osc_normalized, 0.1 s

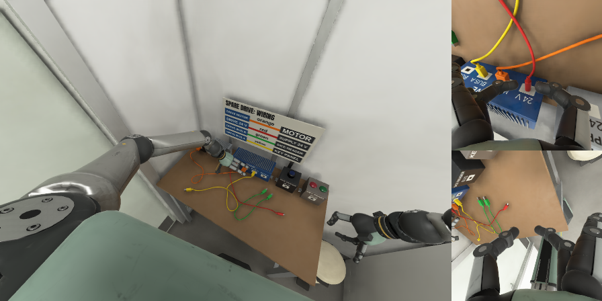R 410 -313 188, 6 37 -93, -56 -75 -34, 26, tips 0 -23 145, 23 100 132, 0 21 147, -23 103 129. L 631 166 53, 25 -41 -88, 26 90 -34, 25, tips 0 22 129, 23 -102 129, 0 -21 130, -23 -98 133. Base. Camera 128 26 815, 61 23 -76, 35 -94 0

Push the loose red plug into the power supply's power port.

[-0.002, 0.003, 0.002, 0.000, 0.000, 0.000, 0.58, 0.000, 0.000, 0.000, 0.000, 0.000, 0.000, 0.000, 0.000, 0.000, 0.000, 0.000, 0.000, -0.066, -0.080, 0.082, 0.000, 0.000, 0.000, 0.76, 0.000, -0.021, -0.013, 0.000, 0.015, 0.015, 0.000, 0.031, -0.018, 0.000, 0.000, 0.000, 0.000, 0.000, 0.000]
